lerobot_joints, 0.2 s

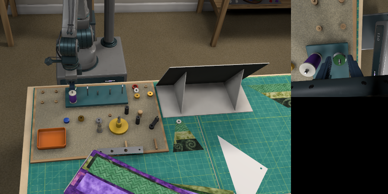R joints -4 -6 -14 138 -2 48 81, 339 -52 62, 0 0 -100, -100 0 0, 37. Torso joints 460. Base. Camera 1443 -17 1223, -65 18 -74, 16 98 9
{"j1.pos": -3.9, "j2.pos": -6.0, "j3.pos": -13.7, "j4.pos": 138.1, "j5.pos": -1.9, "j6.pos": 47.7, "j7.pos": 81.4, "grip.pos": 33, "t1.pos": 460.0, "forward.pos": 0.0, "left.pos": 0.0, "turn_left.pos": 0.0}

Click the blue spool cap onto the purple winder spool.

{"j1.pos": -3.8, "j2.pos": -8.3, "j3.pos": -13.1, "j4.pos": 135.7, "j5.pos": -2.4, "j6.pos": 52.3, "j7.pos": 82.1, "grip.pos": 33, "t1.pos": 460.0, "forward.pos": -0.1, "left.pos": 0.0, "turn_left.pos": 0.0}
